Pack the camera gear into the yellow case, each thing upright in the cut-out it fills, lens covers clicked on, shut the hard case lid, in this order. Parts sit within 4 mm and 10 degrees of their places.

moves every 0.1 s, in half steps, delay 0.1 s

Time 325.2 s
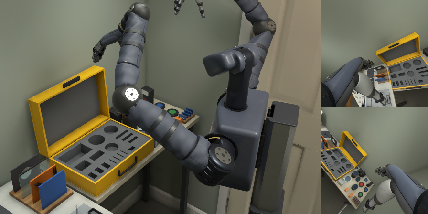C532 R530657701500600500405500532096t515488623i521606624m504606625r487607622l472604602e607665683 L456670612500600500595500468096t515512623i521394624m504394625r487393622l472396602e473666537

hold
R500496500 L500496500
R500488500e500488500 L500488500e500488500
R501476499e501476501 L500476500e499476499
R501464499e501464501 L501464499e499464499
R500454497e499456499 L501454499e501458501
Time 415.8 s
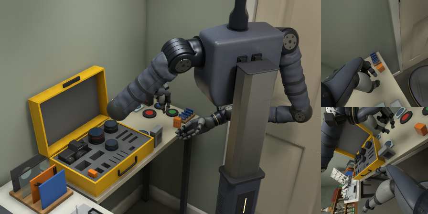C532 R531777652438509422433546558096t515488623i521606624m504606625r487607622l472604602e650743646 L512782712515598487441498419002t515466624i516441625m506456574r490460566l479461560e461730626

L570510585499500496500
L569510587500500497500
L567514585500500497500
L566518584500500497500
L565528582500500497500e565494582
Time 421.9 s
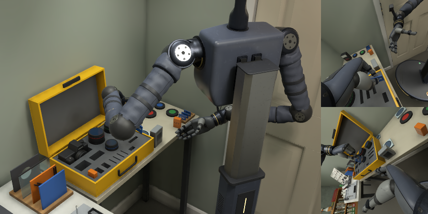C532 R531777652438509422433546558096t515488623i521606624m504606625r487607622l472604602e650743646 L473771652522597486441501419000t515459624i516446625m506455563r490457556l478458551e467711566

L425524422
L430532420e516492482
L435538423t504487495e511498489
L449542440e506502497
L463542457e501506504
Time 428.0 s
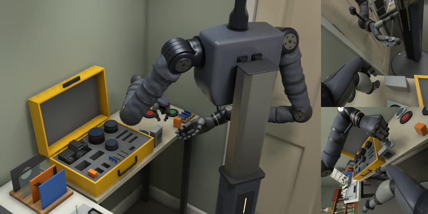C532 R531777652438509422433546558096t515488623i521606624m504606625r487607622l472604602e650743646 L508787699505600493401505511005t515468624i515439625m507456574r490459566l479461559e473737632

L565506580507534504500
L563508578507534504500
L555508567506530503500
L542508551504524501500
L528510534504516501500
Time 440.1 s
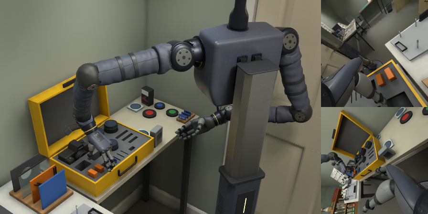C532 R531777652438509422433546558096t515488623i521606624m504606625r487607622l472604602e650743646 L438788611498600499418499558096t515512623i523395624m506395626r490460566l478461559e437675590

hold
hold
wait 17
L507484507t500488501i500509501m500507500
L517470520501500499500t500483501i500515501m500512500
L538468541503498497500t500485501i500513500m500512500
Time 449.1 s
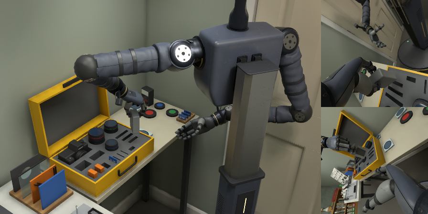C532 R531777652438509422433546558096t515488623i521606624m504606625r487607622l472604602e650743646 L472763666495598520404501470026t516474624i524433625m507433625r490458556l478458551e435661596

L476500481499462501500
L479498484500464500500
L479498487501464501500
L480500489501464501500
L483500489500464500500
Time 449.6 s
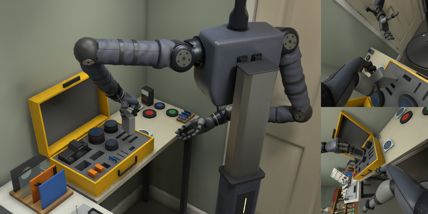C532 R531777652438509422433546558096t515488623i521606624m504606625r487607622l472604602e650743646 L464763662487598517421500439026t515474624i524433625m507433625r490458556l478458551e437653594

L482500487500464500500
L483500486500464500500
L483500489500464500500
L483500489500462500500
L483498489500462500500
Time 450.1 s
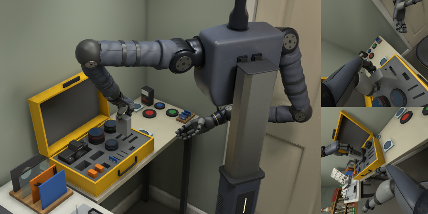C532 R531777652438509422433546558096t515488623i521606624m504606625r487607622l472604602e650743646 L459763658482598512446500416026t515474624i524433625m507433625r490458556l478458551e439653586

L482498487500464500500
L482500487500464500500
L480500489501464501500
L479500487500464500500
L480502486499464501500
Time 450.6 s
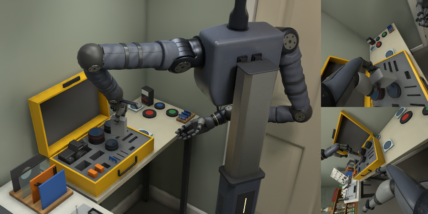C532 R531777652438509422433546558096t515488623i521606624m504606625r487607622l472604602e650743646 L454763655479598506477501403026t515474624i524433625m507433625r490458556l478458551e441654582

L482502487499462501500t501471490r500499500
L482502487500462500500
L479502484500464500500
L479502484500464500500
L480502483500464500500
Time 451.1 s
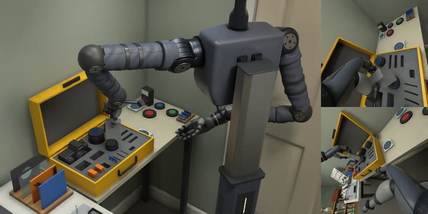C532 R531777652438509422433546558096t515488623i521606624m504606625r487607622l472604602e650743646 L448764651479598498512500401026t514474624i524433625m507433625r490457556l478458551e441654581

L479502482500464500500
L476504481499464501500
L475506480499462501500
L476506479501462501500
L475506477501464501500
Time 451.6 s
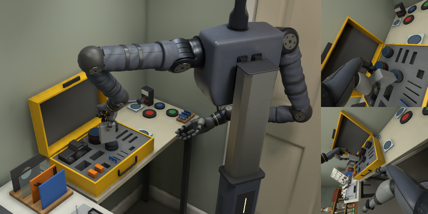C532 R531777652438509422433546558096t515488623i521606624m504606625r487607622l472604602e650743646 L442765645481598490545500411026t514474624i524433625m507433625r490457556l478458551e441656581

L472508477500464500500t503470489
L473512476500464500500
L473516476499464501500
L475520477499466501500
L480526483500472500500
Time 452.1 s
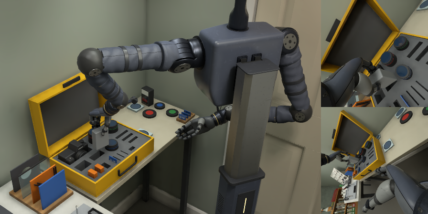C532 R531777652438509422433546558096t515488623i521606624m504606625r487607622l472604602e650743646 L435769639485598485572501431026t515474624i524433625m507433625r490457556l478458551e440659583

L487528490500482500500
L494526494500490500500
L497520497500494500500
L499510499
L500502500
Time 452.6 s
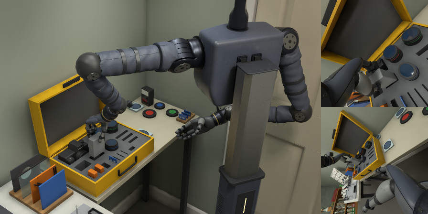C532 R531777652438509422433546558096t515488623i521606624m504606625r487607622l472604602e650743646 L432775637487598483581501441026t515474624i524433625m507433625r490457556l478458551e438664585

hold
hold
L499502499499498499500
L496504499
hold
hold
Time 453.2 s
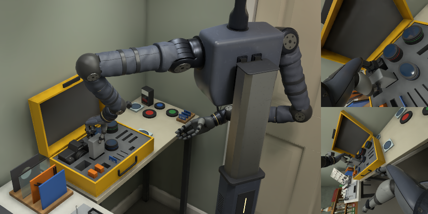C532 R531777652438509422433546558096t515488623i521606624m504606625r487607622l472604602e650743646 L432776636488598483581500442026t515474624i524433625m507433625r490457556l478458551e438664586

hold
L500500500501500499500
L500502500t504470490
L499504499503500500500
L500508500
L500510500
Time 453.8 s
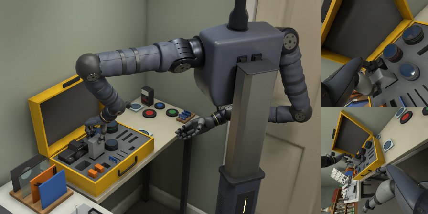C532 R531777652438509422433546558096t515488623i521606624m504606625r487607622l472604602e650743646 L432777636488598484581500442026t515474624i524433625m507433625r490457556l478458551e438664586

L503510500
L501514499
L500518500
L497500500
hold
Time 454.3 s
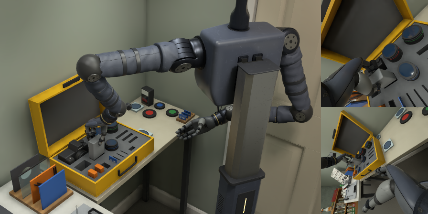C532 R532777652438509422433546558096t515488623i521606624m504606625r487607622l472604602e650743646 L432778636488598484581501442026t515475624i523434625m506434624r490457556l478458551e438665586

hold
hold
hold
hold
L501494501
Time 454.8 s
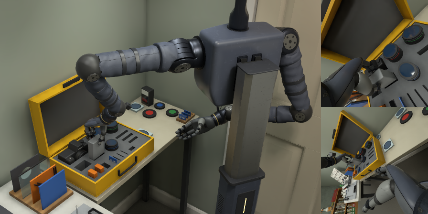C532 R532777652438509422433546558096t515488623i521606624m504606625r487607622l472604602e650743646 L432778636488598484581501442026t515475624i523434625m507434625r490457556l478458551e438665586

L501488501
L500488500
hold
hold
hold
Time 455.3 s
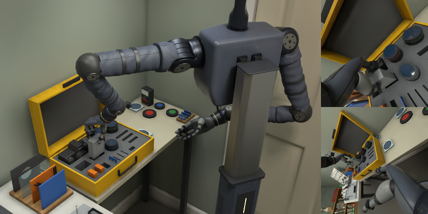C532 R531777652438509422433546558096t515488623i521606624m504606625r487607622l472604602e650743646 L432776636488598484581500442026t515475624i523434625m507434625r490457556l478458551e438664585

hold
hold
L500498500497502497500
L499496501497504494500
L499496501499504496500t502470489i498515495
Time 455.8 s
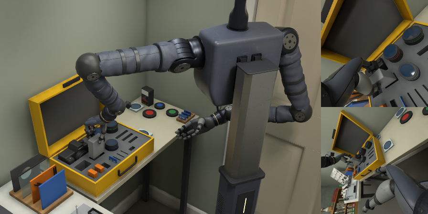C532 R531777652438509422433546558096t515488623i521606624m504606625r487607622l472604602e650743646 L432776636489598484581499441026t515475624i523434625m507434625r490457556l478458551e438663585

hold
hold
L501500501
L504502501499500499500
L504504501
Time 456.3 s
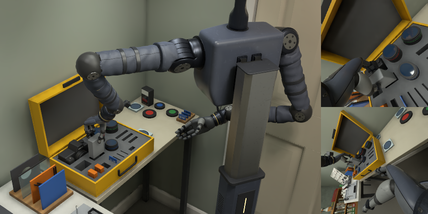C532 R531777652438509422433546558096t515488623i521606624m504606625r487607622l472604602e650743646 L432776636491598483580497440026t515475624i523434625m507434625r490457556l478458551e439663585

L501506501
L500510500
L501510499
L501510499
L500510500
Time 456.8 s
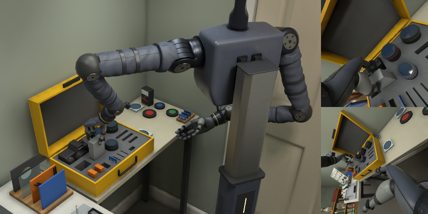C532 R531777652438509422433546558096t515488623i521606624m504606625r487607622l472604602e650743646 L432778636491598483580496440026t515475624i523434625m507434625r490457556l478458551e438665586

L501512501
L503512500
L501510499
L500510500
L500510500
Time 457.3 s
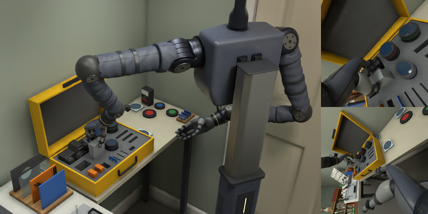C532 R531777652438509422433546558096t515488623i521606624m504606625r487607622l472604602e650743646 L432782637491598483580496440026t515475624i523434625m507434625r490457556l478458551e437667588

L500510500
L500510500
L501510501
L501510501
L500510500
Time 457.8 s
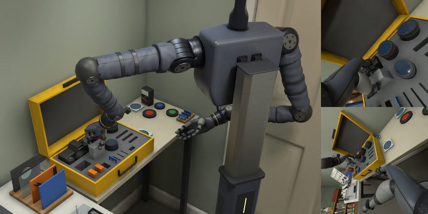C532 R531777652438509422433546558096t515488623i521606624m504606625r487607622l472604602e650743646 L432785637491598483580496440026t515475624i523434625m507434625r490457556l478458551e437670589

L500510500
L501510499
L501512499
L500512500
L501510501
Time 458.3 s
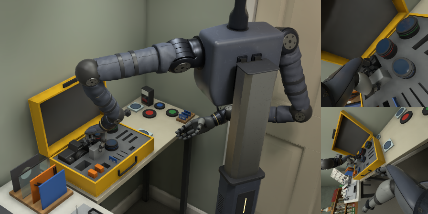C532 R531777652438509422433546558096t515488623i521606624m504606625r487607622l472604602e650743646 L432788637491598483580496440026t515475624i523434625m507434625r490457556l478458551e437672590

L501510501
L501510499
L501510499
L500508500
hold
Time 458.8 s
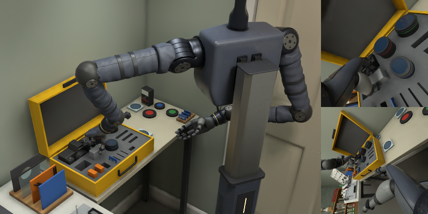C532 R531777652438509422433546558096t515488623i521606624m504606625r487607622l472604602e650743646 L432791636491598483580496440026t515475624i523434625m507434625r490457556l478458551e436674591

hold
Lt501480494i499509497m499510496
Lt500495499i500502499m500503499
Lt500501500i500499500m500499500
L500498500t500502500i500498500m500497500
L500496500t500503500i500497500m500496500
L500494500t500505500i500495500m500495500r500501501l500500501
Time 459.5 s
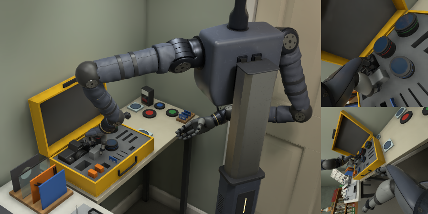C532 R531777652438509422433546558096t515488623i521606624m504606625r487607622l472604602e650743646 L432791636491598482580496440031t515478625i523432625m506431625r490457556l478458551e436674591

L500482500t500505500i500493501m500494501r500502503l500501504
L500468500t500503500i500495501r500503505l501503504
L500458500i500498500r500502506l501501504
L501458501m500499500r500500504
L501472499t500499500r500500504l500500502
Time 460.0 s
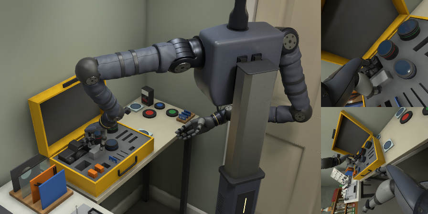C532 R531777652438509422433546558096t515488623i521606624m504606625r487607622l472604602e650743646 L432782637491598483580496440042t515483625i523425625m506425626r490460563l478460556e437668588

L500490500r500500502l500500502
Lr500500502
Lr500500502l500500502
hold
hold
L513488510500502500500t500491500i500508500m500509500l501501501
